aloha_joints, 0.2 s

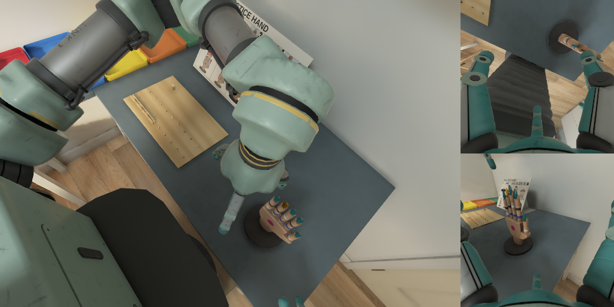R joints -47 69 2 133 44 25 108, 351 -255 174, 76 64 0, 56 -66 -50, 142, tips 0 -109 127, 96 55 129, -95 55 129. L joints 106 15 -82 119 -108 113 35, 341 7 292, 0 0 -100, 83 -56 0, 142, tips 0 81 147, 71 -41 147, -71 -41 147. Torso joints 361. Base. Camera 199 -54 690, 38 29 -88, 75 -65 11
[1.847, 0.264, -1.436, 2.084, -1.888, 1.979, 0.607, 1.00, 0.000, 0.081, 0.147, 0.071, -0.041, 0.147, -0.071, -0.041, 0.147, -0.819, 1.210, 0.028, 2.314, 0.774, 0.432, 1.892, 1.00, 0.000, -0.109, 0.127, 0.096, 0.055, 0.129, -0.095, 0.055, 0.129, 0.361, 0.000, 0.000, 0.000]

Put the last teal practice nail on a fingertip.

[1.852, 0.352, -1.428, 2.150, -1.874, 1.991, 0.580, 1.00, 0.000, 0.082, 0.147, 0.071, -0.041, 0.147, -0.070, -0.041, 0.147, -0.821, 1.211, 0.030, 2.314, 0.774, 0.432, 1.892, 1.00, 0.000, -0.109, 0.127, 0.095, 0.055, 0.129, -0.095, 0.055, 0.129, 0.361, 0.000, 0.000, 0.000]
